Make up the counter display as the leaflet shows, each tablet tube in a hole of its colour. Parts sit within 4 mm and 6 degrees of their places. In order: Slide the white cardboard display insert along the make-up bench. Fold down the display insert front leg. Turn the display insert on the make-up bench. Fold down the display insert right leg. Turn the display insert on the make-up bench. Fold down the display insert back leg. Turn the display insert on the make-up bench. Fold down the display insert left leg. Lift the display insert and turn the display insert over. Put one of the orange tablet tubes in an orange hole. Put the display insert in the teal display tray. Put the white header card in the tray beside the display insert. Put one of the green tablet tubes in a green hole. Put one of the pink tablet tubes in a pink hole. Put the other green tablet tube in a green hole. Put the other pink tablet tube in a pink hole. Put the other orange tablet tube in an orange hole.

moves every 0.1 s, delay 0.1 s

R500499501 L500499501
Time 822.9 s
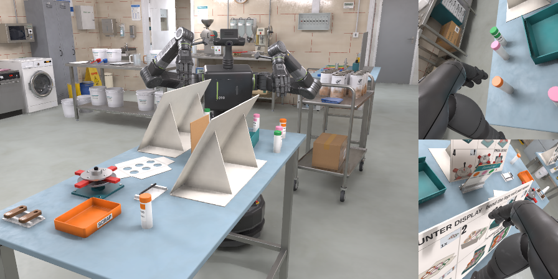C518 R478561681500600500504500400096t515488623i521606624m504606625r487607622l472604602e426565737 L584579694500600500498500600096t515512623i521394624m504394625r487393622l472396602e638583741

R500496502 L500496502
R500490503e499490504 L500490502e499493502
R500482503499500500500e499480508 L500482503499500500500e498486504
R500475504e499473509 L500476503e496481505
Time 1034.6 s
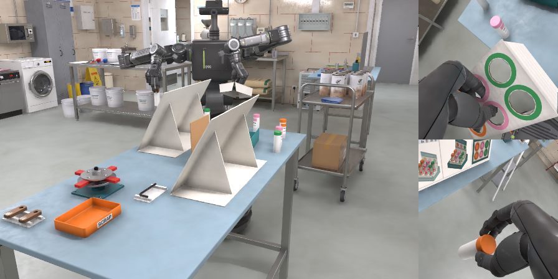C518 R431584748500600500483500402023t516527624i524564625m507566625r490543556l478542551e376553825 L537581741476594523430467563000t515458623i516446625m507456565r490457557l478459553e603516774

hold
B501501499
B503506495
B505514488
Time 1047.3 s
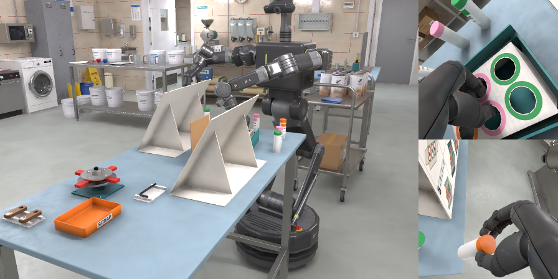C518 R480584741500600500422500438023t515528624i524565625m506566626r490543556l478542551e489553834 L533620644487598515406483529000t515458624i516447625m507456565r490457557l479459552e587545664

hold
Lt500497499i500502499
L502498500t500501500i500501500
Li500499500
L502496500499500499500t500502500i500498500
L502495500498500499500t500502500i499497500
L502494500497501498500t500503500i499497500
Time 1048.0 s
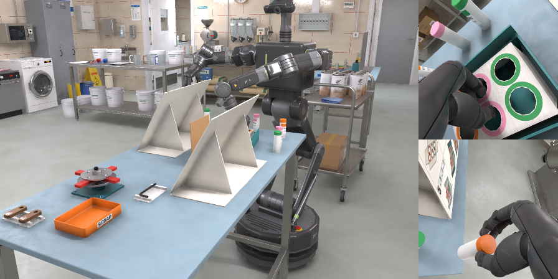C518 R480584741500600500422500438023t515528624i524565625m506566626r490543556l478542551e489553834 L533620644487598514406483529000t515460624i516446625m507456565r490457557l479459552e587545664

L502494500497501498500t500509500i499491500m500500502r500502503l500501503
L502493500497500498500t500510500i499491500m500500504r500502504
L502491500498500499500m500500504r500501503
L503489500m500499504r500500502l500500502
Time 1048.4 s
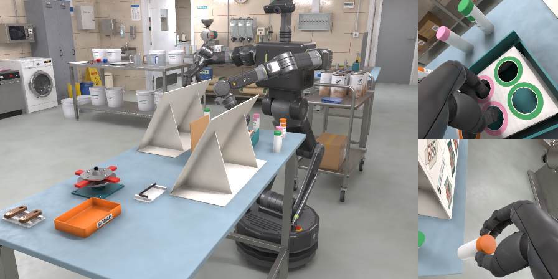C518 R480584741500600500422500438023t515528624i524565625m506566626r490543556l478542551e489553834 L534618644490599510406487531005t515467624i515438625m507456567r490459560l478460554e586544665

L503488500m499499503r500500502
L503487500m499500502l500500502
L502489500m500500502r500500502
Lm500500502r500500502l500500502
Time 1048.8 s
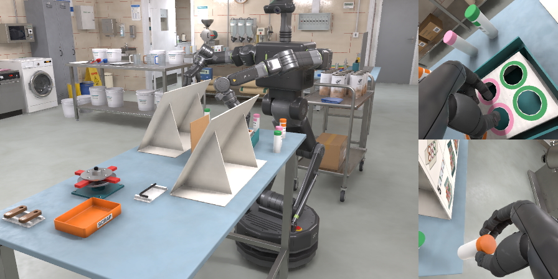C518 R480584741500600500422500438023t515528624i524565625m506566626r490543556l478542551e489553834 L534613644490599510406488531011t515471624i515435625m506455571r490459563l478460556e587541664

Lm500500502r500500502
Lr500501502l501501502
Lm500501501
Lr500500501
L502499502
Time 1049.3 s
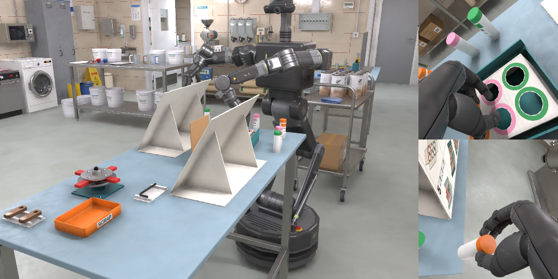C518 R480584741500600500422500438023t515528624i524565625m506566626r490543556l478542551e489553834 L534612644490599510406488531011t515471624i515435625m506456574r490460566l479461559e587540664

L502499504
L502498507
L502498510
L502499511
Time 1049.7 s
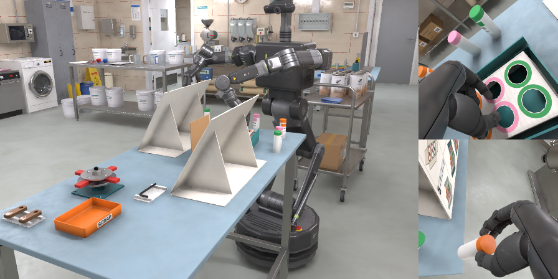C518 R480584741500600500422500438023t515528624i524565625m506566626r490543556l478542551e489553834 L534612646490599510406488531011t515471624i515435625m506457574r490460566l479461559e588540663

L502500511
L501500509
L501499507
L501499504
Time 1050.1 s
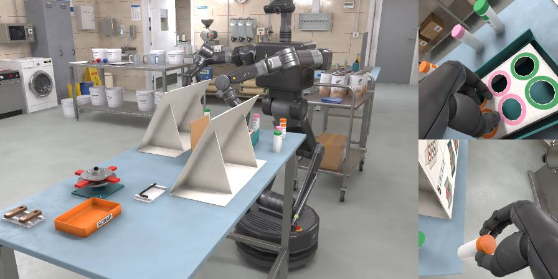C518 R480584741500600500422500438023t515528624i524565625m506566626r490543556l478542551e489553834 L535612650490599510406488531011t515471624i515435625m506457574r490460566l479461559e588539663

hold
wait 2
L502500500
hold
L501501500
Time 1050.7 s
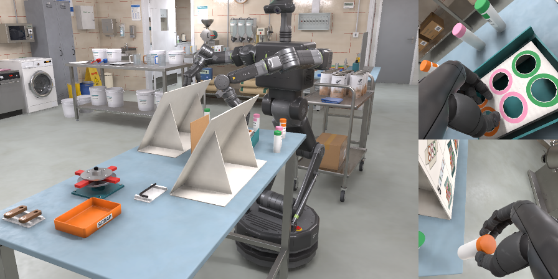C518 R480584741500600500422500438023t515528624i524565625m506566626r490543556l478542551e489553834 L535612650490599510406488531011t515471624i515435625m506457574r490460566l479461559e588539663

L501501500
L501502501
hold
L501501501
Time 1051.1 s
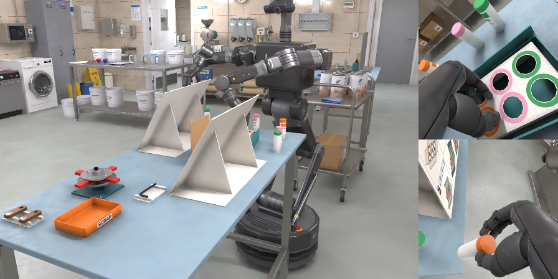C518 R480584741500600500422500438023t515528624i524565625m506566626r490543556l478542551e489553834 L535613650490599510406488531011t515471624i515435625m506457574r490460566l479461559e588540663

hold
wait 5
L501493500i499499500
L501485500500501500500
L501477500500505500500
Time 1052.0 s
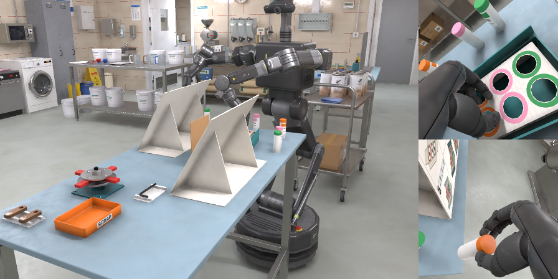C518 R480584741500600500422500438023t515528624i524565625m506566626r490543556l478542551e489553834 L535612651491599510406488531011t515471624i515435625m506457574r490460566l479461559e588539663

L502475500499510500500
L502477500499514501500i500501500
L502481499499516501500
L501483499499517501500e507482498
